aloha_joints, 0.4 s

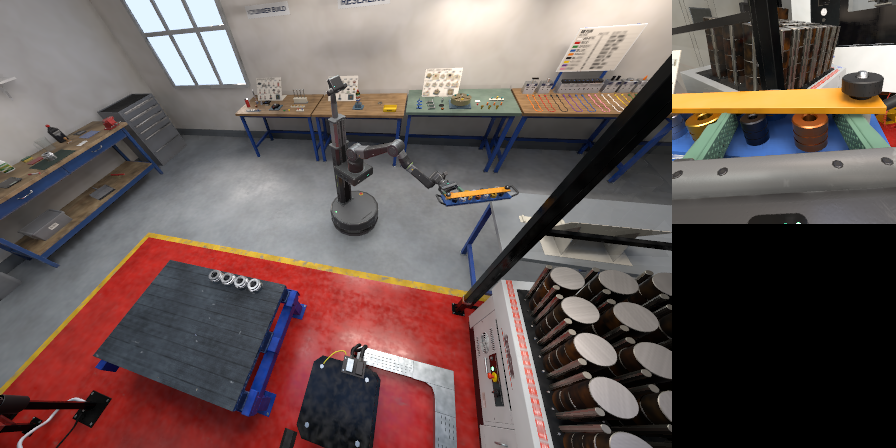R joints -7 73 41 -128 38 -46, 991 42 210, 92 -39 3, -39 -92 0, 97. Torso joints 416. Base. Camera 1363 -1177 1317, -54 35 -77, 65 75 -11
[-0.120, 1.271, 0.708, -2.226, 0.672, -0.807, 0.88, 0.416, 0.000, 0.000, 0.000]

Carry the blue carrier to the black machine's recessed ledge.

[-0.118, 1.284, 0.674, -2.271, 0.721, -0.637, 0.93, 0.417, -0.035, -0.056, 0.000]
